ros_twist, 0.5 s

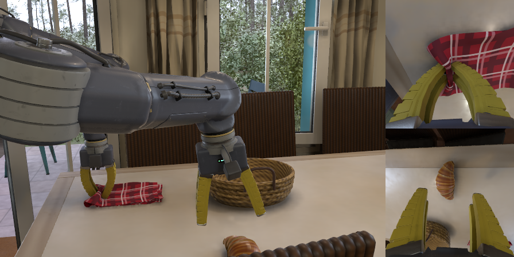R 656 -249 884, 15 4 -99, -99 9 -14, 91. L 350 157 775, 1 1 -100, 100 1 1, 5. Camera 503 -939 1225, 11 97 -22, 99 -12 -2

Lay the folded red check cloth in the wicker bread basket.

right_twist: {linear: {x: 0.000, y: 0.000, z: 0.000}, angular: {x: 0.00, y: 0.00, z: 0.00}}
right_gripper: {position: 0.091}
left_twist: {linear: {x: 0.002, y: 0.000, z: 0.010}, angular: {x: 0.00, y: 0.00, z: 0.00}}
left_gripper: {position: 0.005}
